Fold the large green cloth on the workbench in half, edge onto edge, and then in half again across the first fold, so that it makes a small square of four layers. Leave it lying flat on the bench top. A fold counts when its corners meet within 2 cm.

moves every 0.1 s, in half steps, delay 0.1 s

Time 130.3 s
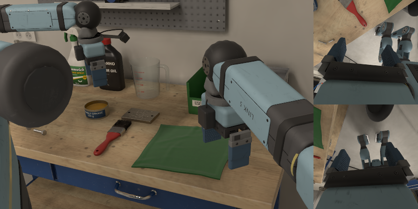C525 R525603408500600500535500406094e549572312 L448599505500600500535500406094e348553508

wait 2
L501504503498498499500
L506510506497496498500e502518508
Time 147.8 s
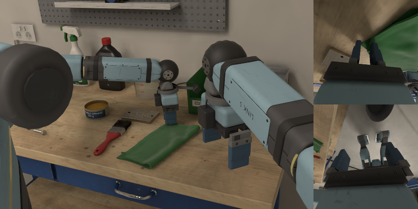C525 R525603408500600500535500406094e549572312 L498656543500600499511499401026e400594527

L499518509
L497506501
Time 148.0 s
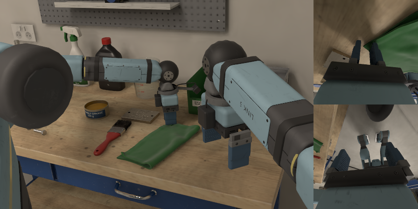C525 R525603408500600500535500406094e549572312 L498658544500600499511499401026e401595527

L495480493
L490462478502506501500
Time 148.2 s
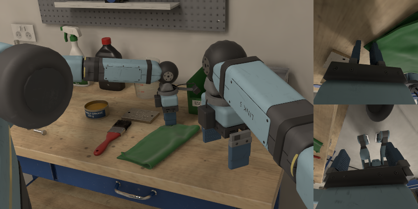C525 R525603408500600500535500406094e549572312 L498657544500600499511499401026e401595527

L484450461502518501500
L475450444500526500503
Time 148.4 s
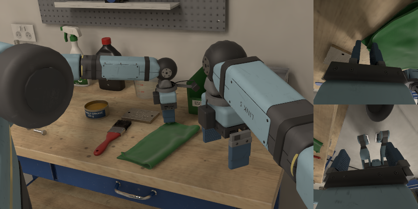C525 R526604408500600500535500406094e549572312 L496653541500600500507500400026e399594527

L468454431500532500500
L465462424500534500503
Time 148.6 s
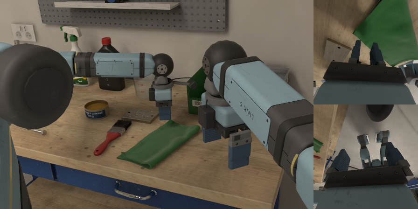C525 R525603408500600500535500406094e549572312 L493647534500600500496500400029e395592527

L466468423499534502500
L465472420497534501500
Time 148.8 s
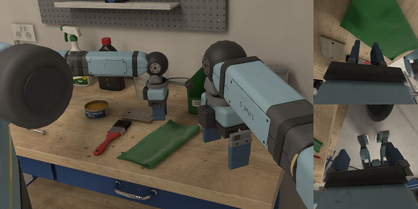C525 R525603408500600500535500406094e549572312 L489643526500600501483501401031e390591527

L463474416498536499500
L460478413500536500503
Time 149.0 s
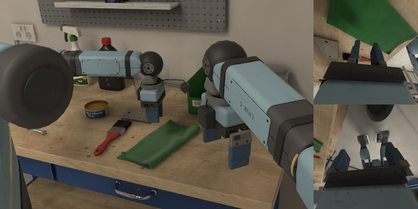C525 R526603408500600500535500406094e549572312 L485640517500600500470500405031e387591526

L459482412499534502500
L460486413499532502500e482490499
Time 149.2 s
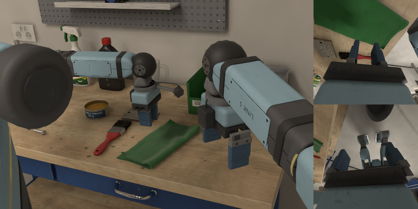C525 R525603408500600500535500406094e549572312 L481637507501600501457501410034e383590526

L463490416499528502500
L466494423497524501500
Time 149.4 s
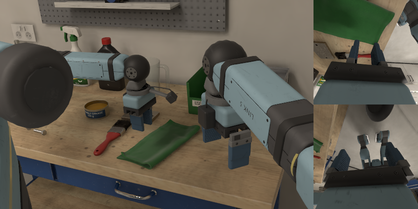C525 R525603408500600500535500406094e549572312 L477636497500600501447501415034e381589526

L471498435497518501500
L481498457500510500500
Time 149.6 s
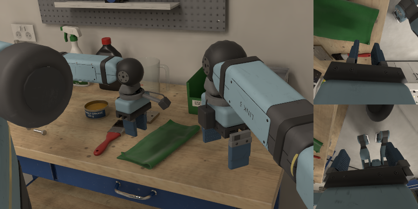C525 R525603408500600500535500406094e549572312 L473635489500600500440500420034e380589526

L492500482500504500500
hold
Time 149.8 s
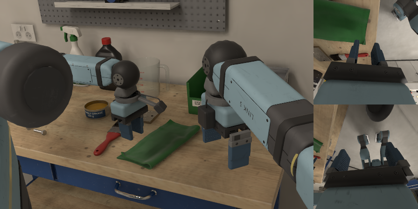C525 R525603408500600500535500406094e549572312 L471635485500600501438501422034e379589525

L500500500
hold
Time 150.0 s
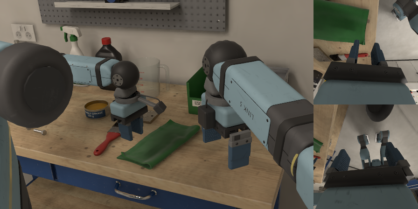C525 R525603408500600500535500406094e549572312 L471635485500600500438501422034e379589525

L502512504504500498500
L503536511508500493500
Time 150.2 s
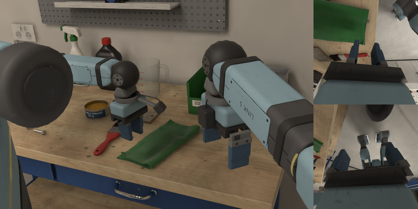C525 R525603408500600500535500406094e549572312 L471636485501600501438501422034e379589525

L503558515513500489500
L503570515517500487500
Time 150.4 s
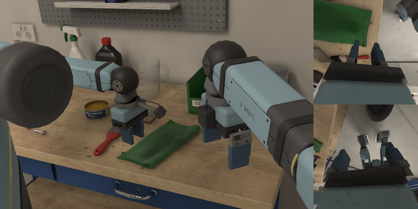C525 R525603408500600500535500406094e549572312 L472641487504600505438506422034e379589525

L502568513513500489500
L500562507
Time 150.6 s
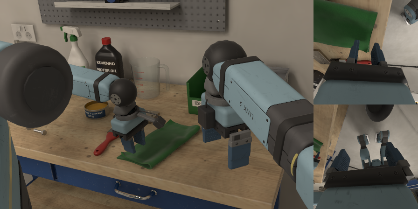C525 R525603408500600500535500406094e549572312 L472649488508599511438514423034e378591525

L500552504
L501538503
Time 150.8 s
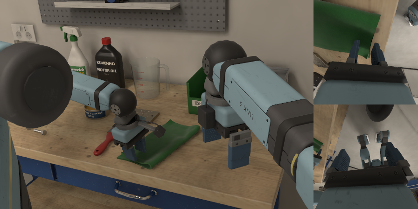C525 R525603408500600500535500406094e549572312 L472655489510599512438515423034e378592525

L502524504503500499490
L506510506506500494500
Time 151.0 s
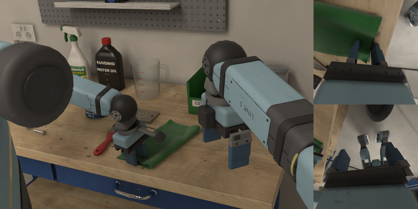C525 R525603408500600500535500406094e549572312 L472659489510599512438516423033e379593525

L508506509507500492490
L509506512507500495490
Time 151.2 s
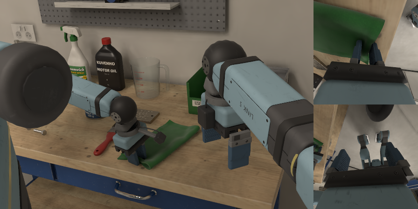C525 R525603408500600500535500406094e549572312 L473659490512598515439519423018e379593525

L507504511504500498491
L506504510501500498493
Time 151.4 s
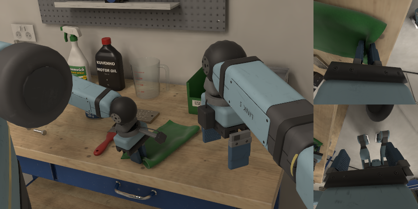C525 R525603408500600500535500406094e549572312 L474659491514597518439522424011e379593525

L505504507500500500495
L502502504498500503500
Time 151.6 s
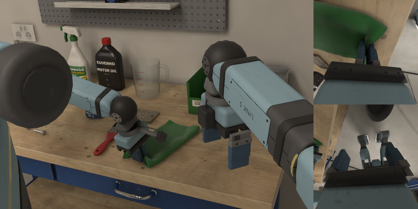C525 R525603408500600500535500406094e549572312 L474659492515597518439523424008e379593525

L502494504495500504500
L503482506
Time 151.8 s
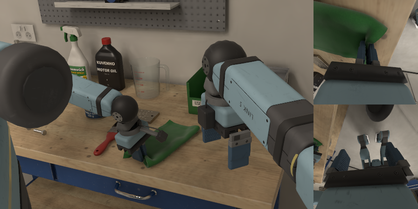C525 R525603408500600500535500406094e549572312 L474659492513598516439521424008e379593525

L505470507496498502500
L507460508494498506500
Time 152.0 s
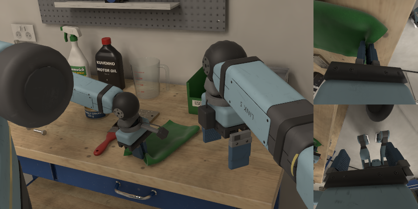C525 R525603408500600500535500406094e549572312 L475656493512598515439520423008e379593525

L507466508495500504500
L504486505
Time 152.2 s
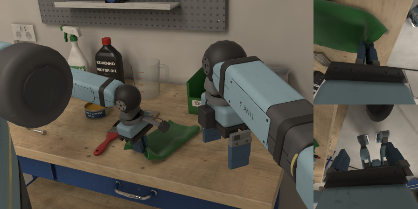C525 R525603408500600500535500406094e549572312 L476651494510599513439517423008e379592525

hold
hold
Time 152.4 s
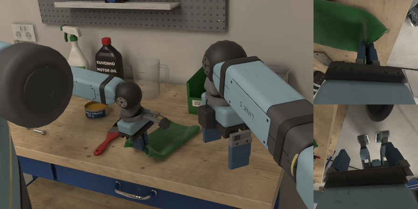C525 R525603408500600500535500406094e549572312 L476651494510599513439516423008e379592525

hold
L508482509495500504500
L516466521492498507500e511488504
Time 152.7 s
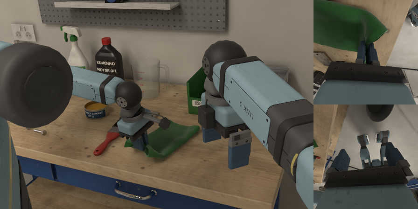C525 R525603408500600500535500406094e549572312 L476651494510599513439516423008e379592525

L523458532488498509500
L532458541487498511500
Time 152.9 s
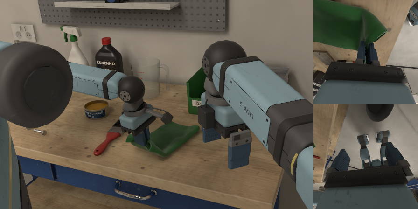C525 R525603408500600500535500406094e549572312 L478647496508599510439512422008e380590526

L538464550484498512500
L541472556484498512500
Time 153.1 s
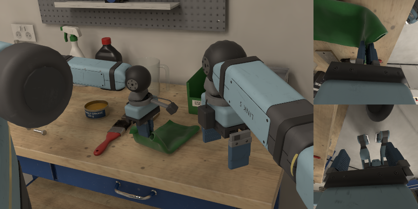C525 R525603408500600500535500406094e549572312 L481642501504600505439506421008e383590526

L547484559484500512500
L547494562483500513500
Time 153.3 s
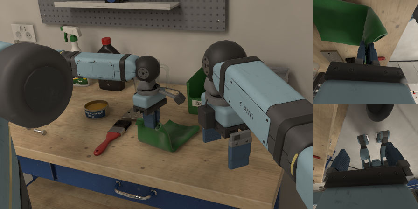C525 R525603408500600500535500406094e549572312 L486639507499600498439498421008e388590527

L546508561483498513500
L543518557483498513500
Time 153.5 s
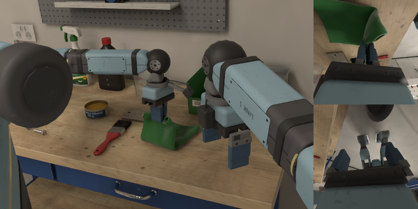C525 R525603408500600500535500406094e549572312 L491638514494599492439490421008e394590527

L537528551486498513500
L532536544488498509500
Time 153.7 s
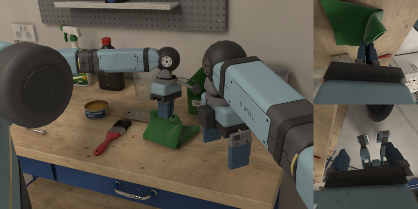C525 R525603408500600500535500406094e549572312 L496640521489598485441481422008e401591527

L525538533491498508500
L517532523492498507500e533508496
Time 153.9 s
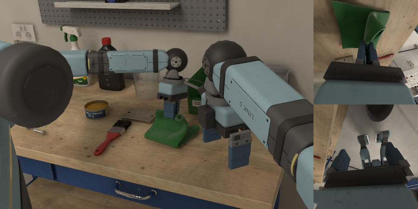C525 R525603408500600500535500406094e549572312 L500644526485597480442475422008e407593527

L507520511e517498498
Le503498499
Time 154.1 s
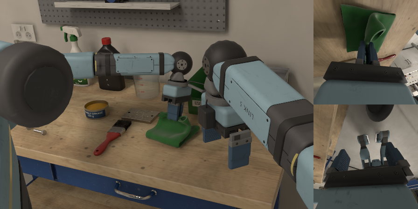C525 R526603408500600500535500406094e549572312 L502647528483596476444471423008e411594526

hold
L500500500
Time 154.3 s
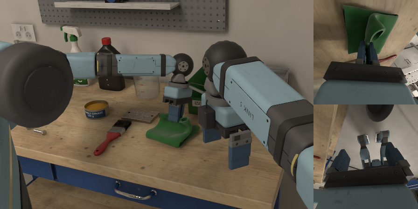C525 R525603408500600500535500406094e549572312 L502648529483595476444470423008e411594526

L502504501499500502500
L504516505489500507500
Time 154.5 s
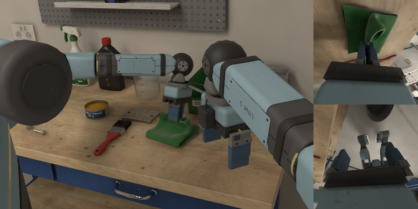C525 R525603408500600500535500406094e549572312 L502648529483596476444470423008e411594526

L506528510480500514500
L506532510482500515500
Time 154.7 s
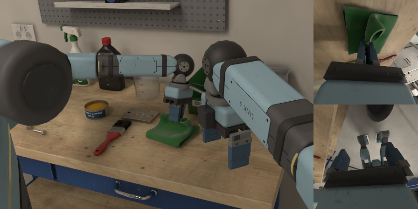C525 R525603408500600500535500406094e549572312 L502650529481594473444467424008e413595526

L505528507487500511511
L506512506
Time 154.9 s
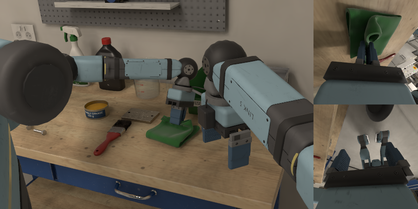C525 R525603408500600500535500406094e549572312 L503653531475591466446458427008e418597525

L508494509499500502523
L511486513500500500500
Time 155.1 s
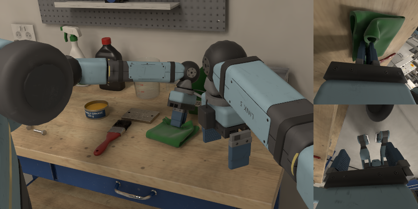C525 R525603408500600500535500406094e549572312 L504655531473589463447455428021e421598524

L511488513
L505494507
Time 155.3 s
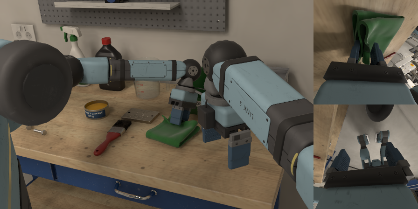C525 R525603408500600500535500406094e549572312 L505653533473589463447455428031e422598524

hold
L500500500
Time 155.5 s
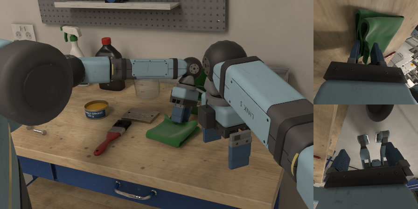C525 R525603408500600500535500406094e549572312 L506653534473589463447455428031e422598524

hold
L500500500503500499516
L499502506511502493500
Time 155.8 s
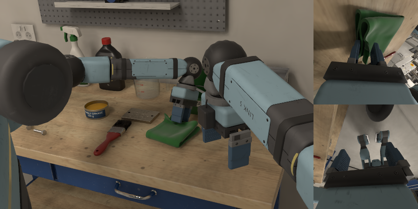C525 R525603408500600500535500406094e549572312 L506653534473589463447455428031e423598523

L495502513521502484520
L489502515524502482500
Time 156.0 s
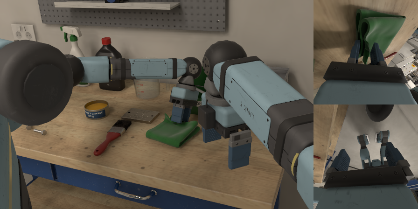C525 R526603408500600500535500406094e549572312 L506653534475591467446459427034e421597524

L485502514524504482500
L488504516525504480500
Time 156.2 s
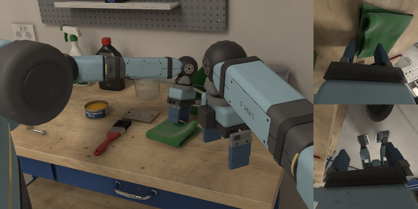C525 R525603408500600500535500406094e549572312 L505653536482595476443470424051e416596525

L494504518525504480500
L503502518522504482500
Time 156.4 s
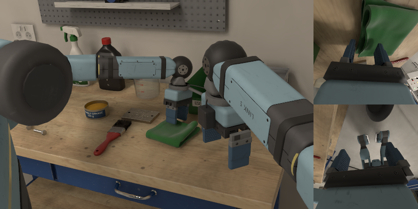C525 R525603408500600500535500406094e549572312 L503653538489598486440482422051e411595526

L510500519519502483500
L512506519512500491500e497496501
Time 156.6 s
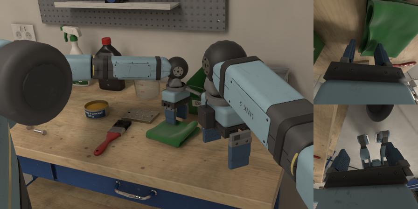C525 R525603408500600500535500406094e549572312 L503654540496600495437493422051e407595526

L513514514e510498499
L510520510e514502499
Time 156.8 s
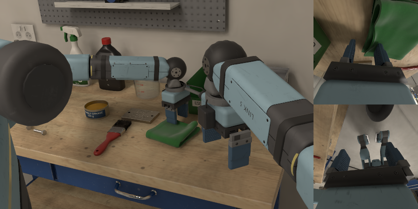C525 R525603408500600500535500406094e549572312 L505654542500600500437500422051e407595526

L503518506
L502498501
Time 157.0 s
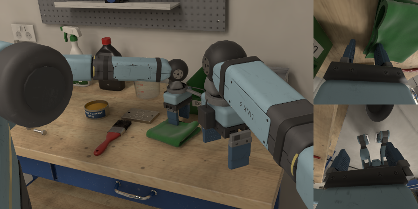C525 R525603408500600500535500406094e549572312 L506656543499600500437500422051e408595526

L500478496
L503462483
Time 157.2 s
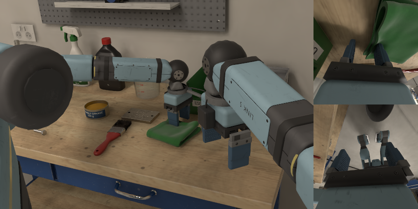C525 R525603408500600500535500406094e549572312 L506656543499600500437500422051e409595526

L502452469501498498506
L505454447
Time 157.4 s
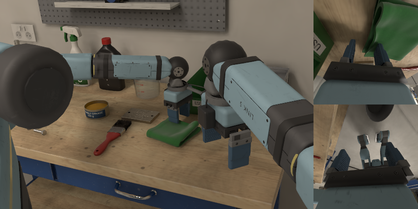C525 R525603408500600500535500406094e549572312 L506652541499600500437499422051e408594526

L506468430500500500510
L507496423
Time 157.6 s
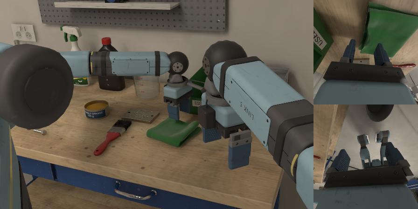C525 R525603408500600500535500406094e549572312 L507647536500600500438501422054e407593527

L507520428
L505538447e510504499
